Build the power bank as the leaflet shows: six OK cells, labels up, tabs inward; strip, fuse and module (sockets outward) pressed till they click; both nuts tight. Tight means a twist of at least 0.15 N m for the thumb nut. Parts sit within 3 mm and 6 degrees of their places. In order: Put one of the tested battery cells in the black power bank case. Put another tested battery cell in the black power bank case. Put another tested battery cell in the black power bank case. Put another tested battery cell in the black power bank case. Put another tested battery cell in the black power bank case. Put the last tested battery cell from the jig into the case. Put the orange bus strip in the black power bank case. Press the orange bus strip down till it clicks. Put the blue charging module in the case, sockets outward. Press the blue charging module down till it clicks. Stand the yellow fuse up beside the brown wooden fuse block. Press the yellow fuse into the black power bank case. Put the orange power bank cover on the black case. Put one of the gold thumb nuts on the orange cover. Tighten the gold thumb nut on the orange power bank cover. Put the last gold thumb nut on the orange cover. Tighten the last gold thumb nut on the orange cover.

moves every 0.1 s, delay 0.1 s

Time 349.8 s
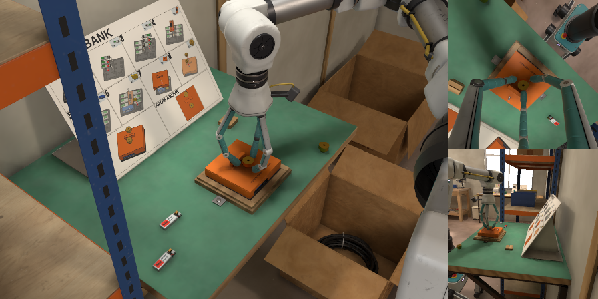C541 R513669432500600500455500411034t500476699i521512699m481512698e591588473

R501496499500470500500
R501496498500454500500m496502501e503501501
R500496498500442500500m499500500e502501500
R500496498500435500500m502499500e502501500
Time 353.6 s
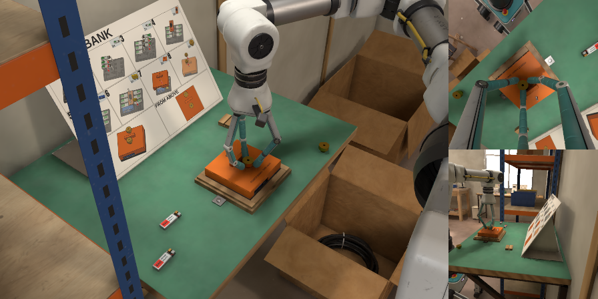C541 R513668432500600500405500530021t500483701i514508700m486508701e591594474

Rt500510496i488493494m511493494
R501499498500503500500
R501499498500510500500
R501499499500517500500m511493496
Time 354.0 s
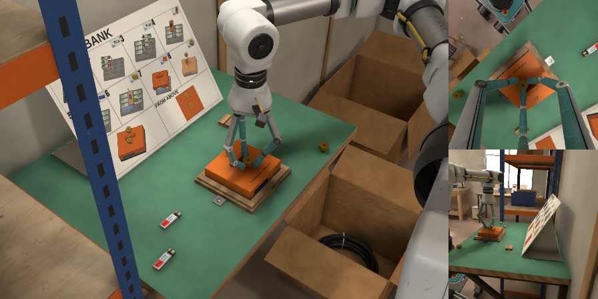C541 R513669432500600500405500530019t500484699i513508699m486508699e591594474

R501499499501522500500i488493496
R501499499501530500500m511492496
R501499498501539500500i487493495
R501499498500548500500t500510497e504498500
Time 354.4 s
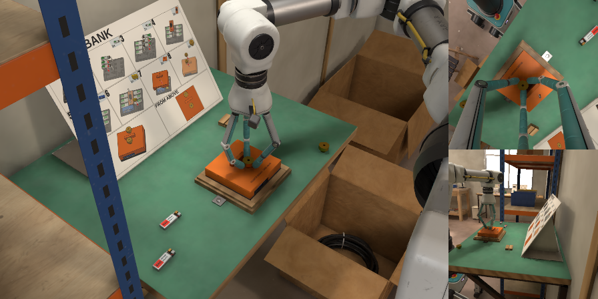C541 R513669432500600500413500550019t500484699i514508699m487508699e591594474

R500499498500552500500
R500499498500554500500
R500499499500555500500m512491495
R500499499500556500500
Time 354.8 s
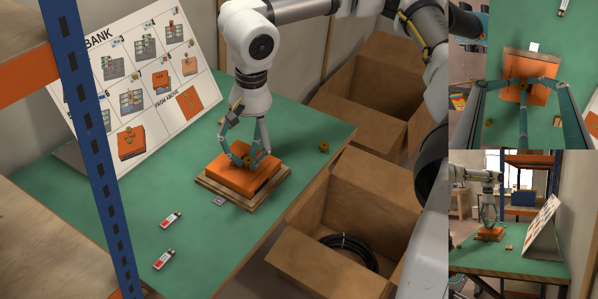C541 R513669432500600500451500587019t500484699i513508699m486508699e591593474

R500499499500556500500e504498500
R500499498501551500500
R500499498501543500500i486496496m512490495
R500499498500531500500
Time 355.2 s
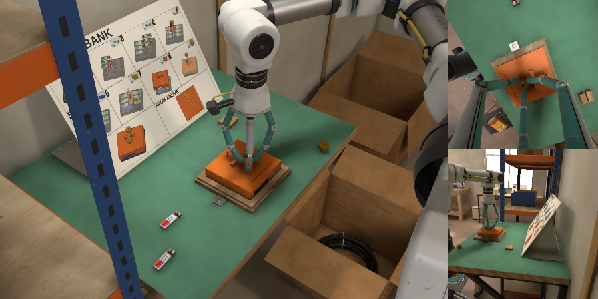C541 R513669432500600500508500600019t500484699i514506699m487509699e591593474

R500499498500518500500
Rt500509497m511489495
hold
R500499498500501500500i485497495
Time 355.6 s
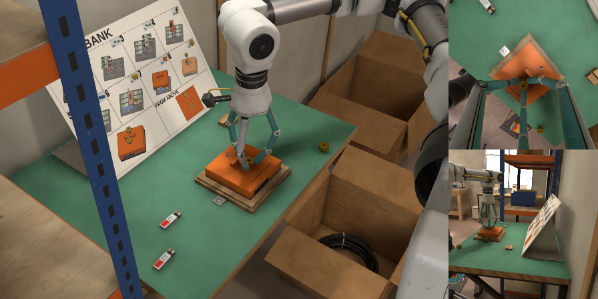C541 R513669432500600500533500594019t500484699i514506699m486509699e591592474

hold
hold
R501499499500509500500
R501499499500520500500
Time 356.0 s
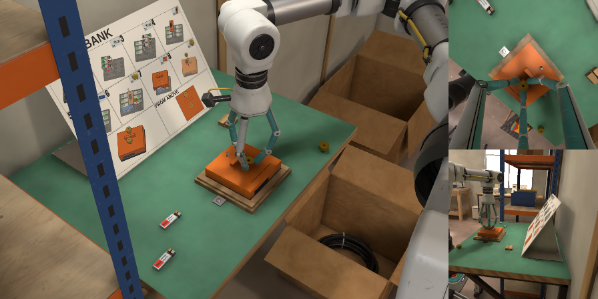C541 R513669432500600500535500594019t500485699i513508699m486509699e591592474

R501498499500535500500
R500498498500547500500e503498500
R500498498500555500500t500507498i489494497m509490496
R500499498500558500500t500505498i492495497m507491496
